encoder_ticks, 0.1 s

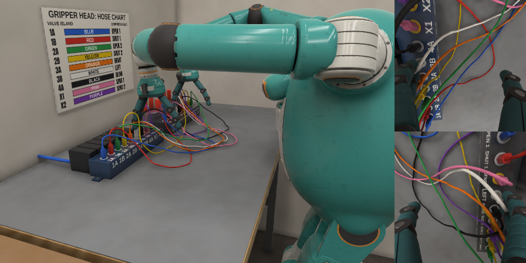R joints 104 57 -106 77 117 -76 33, 521 -255 106, -11 1 -99, 99 -1 -11, 126, tips 0 -75 145, 12 74 147, -12 74 146. L joints 94 33 -76 69 99 -90 54, 512 53 107, -12 -1 -99, -99 1 12, 126, tips 0 75 146, 12 -75 146, -12 -75 147. Torso joints 486. Base. Camera 69 861 391, 34 -89 -32, -94 -35 -1
3230,2694,845,2921,3374,1188,2427,126,0,-75,145,12,74,147,-12,74,146,3117,2418,1178,2830,3169,1023,2667,126,0,75,146,12,-75,146,-12,-75,147,486,0,0,2048

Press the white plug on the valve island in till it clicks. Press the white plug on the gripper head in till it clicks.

3230,2695,845,2923,3373,1188,2427,126,0,-75,146,12,74,147,-12,73,147,3116,2419,1178,2830,3169,1023,2665,126,0,75,146,12,-73,147,-12,-75,147,486,0,0,2048
